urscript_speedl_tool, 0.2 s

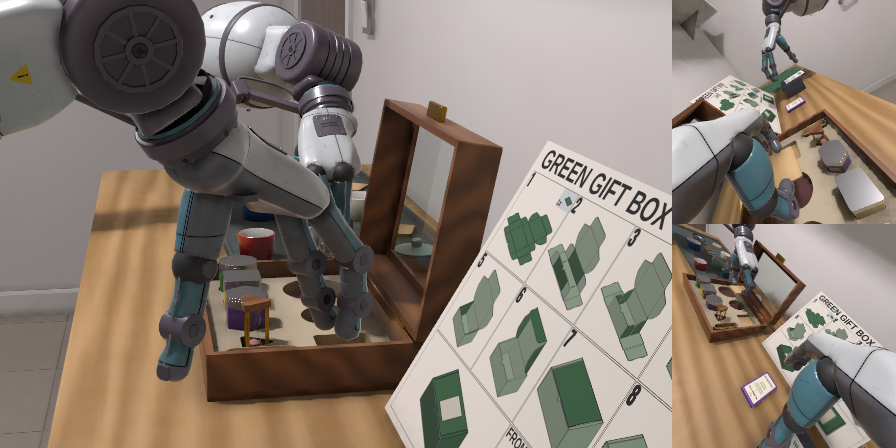R -52 259 672, 0 100 0, 74 1 67, 119, tips 21 -14 152, 30 130 154, 6 130 155. L -12 320 1079, 1 99 -14, -23 14 96, 31, tips 24 -23 135, 24 -93 137, 9 -56 78. Base. Camera 423, 0 26 97, 100 -1 0

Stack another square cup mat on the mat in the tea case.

speedl(in_tool([0.000, 0.000, 0.000, 0.00, 0.00, 0.00]), a=5) # right
rq_move(0) # right
set_thumb([0.000, 0.000, 0.000]) # right
set_index([0.000, 0.000, 0.000]) # right
set_middle([0.000, 0.000, 0.000]) # right
speedl(in_tool([-0.002, -0.203, 0.041, 0.04, 0.01, 0.12]), a=5) # left
rq_move(222) # left
set_thumb([0.000, 0.000, 0.000]) # left
set_index([0.000, 0.000, 0.000]) # left
set_middle([0.000, 0.000, 0.000]) # left
set_base([0.000, 0.000, 0.00])
